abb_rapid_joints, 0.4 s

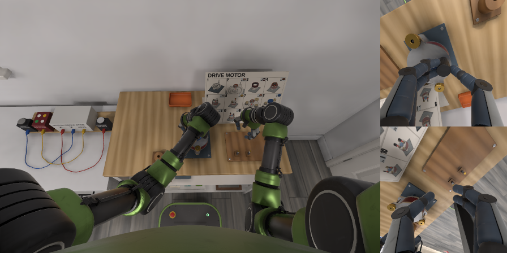R joints 12 -4 116 33 -89 128, 469 -246 1054, 0 0 -100, -70 -72 0, 35, tips 0 -27 146, 12 26 147, -12 26 147. L joints -38 14 85 -41 -105 -87, 486 0 996, 0 1 -100, 43 90 1, 18, tips 0 20 145, 12 -15 147, -12 -16 146. Torso joints 816. Base. Head 0 62. Camera 98 -2 1803, 47 0 -88, 0 -100 0
T_ROB_R: MoveAbsJ [12.5,-3.6,116.2,33.0,-88.7,128.1], vmax, fine, tool0;
T_ROB_R: g_MoveTo 35.0;
T_ROB_R: Set_thumb [0.0,-26.5,145.7];
T_ROB_R: Set_index [11.5,25.6,146.6];
T_ROB_R: Set_middle [-11.5,25.6,146.6];
T_ROB_L: MoveAbsJ [-37.5,13.9,85.1,-41.3,-104.7,-87.1], vmax, fine, tool0;
T_ROB_L: g_MoveTo 18.3;
T_ROB_L: Set_thumb [0.0,20.0,145.1];
T_ROB_L: Set_index [11.5,-14.8,146.8];
T_ROB_L: Set_middle [-11.5,-16.0,146.3];
Set_torso [816.1];
Set_base [0.0,0.0,0.0];
Set_head [0.0,62.0];

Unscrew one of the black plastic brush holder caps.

T_ROB_R: g_MoveTo 35.5;
T_ROB_R: Set_thumb [0.0,-26.8,145.8];
T_ROB_R: Set_index [11.5,25.9,146.6];
T_ROB_R: Set_middle [-11.5,25.9,146.6];
T_ROB_L: g_MoveTo 27.6;
T_ROB_L: Set_thumb [0.0,24.1,145.3];
T_ROB_L: Set_index [11.5,-18.8,147.0];
T_ROB_L: Set_middle [-11.5,-20.9,146.6];
Set_base [0.0,0.1,0.0];
